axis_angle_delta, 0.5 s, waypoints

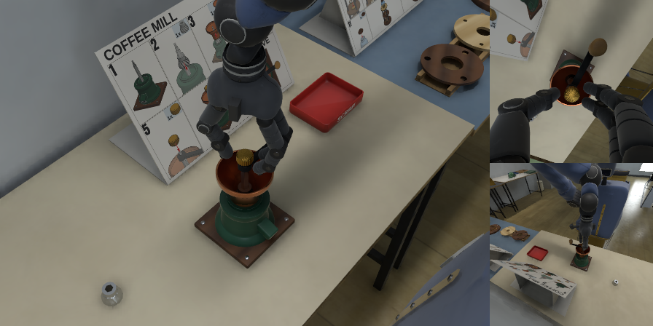R 505 29 213, 0 0 -100, -90 -44 0, 40, tips 0 -32 177, 15 31 178, -15 31 178. Camera 103 434 873, 45 -46 -77, -71 -70 0

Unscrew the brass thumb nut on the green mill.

position: -0.1 -0.1 -0.1; rotation: 0.00 0.00 -1.00 54.7; gripper: 4.0; thumb: 0.0 0.0 0.0; index: 0.0 0.0 0.0; middle: 0.0 0.0 0.0
